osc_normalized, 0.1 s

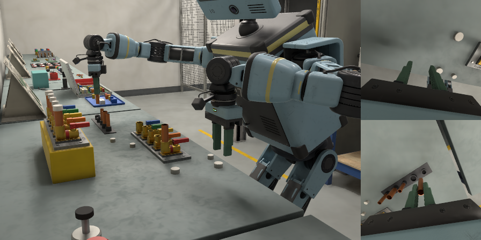R 574 -479 135, 0 0 -100, -33 -95 0, 14. L 406 315 91, 0 0 -100, 2 -100 0, 44. Base. Camera 877 1118 408, -39 -89 -25, -91 40 -1

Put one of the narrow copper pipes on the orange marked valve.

[-0.024, 0.135, 0.008, 0.000, 0.000, 0.000, 0.83, 0.000, 0.000, 0.000, 0.000, 0.000, 0.000, 0.21, 0.000, 0.000, 0.000]
